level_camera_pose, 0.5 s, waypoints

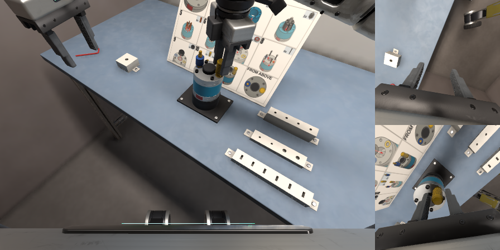R 86 274 358, -1 100 0, 29 0 -96, 35. L -239 227 340, 0 100 0, -44 0 -90, 59. Base. Head 0 57. Camera 439, 0 84 54, 100 0 0
R521569340499600500529500404035 L440557335500600500456500410059 B500500500 E500500

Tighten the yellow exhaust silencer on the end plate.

R521569340499600500579500438035
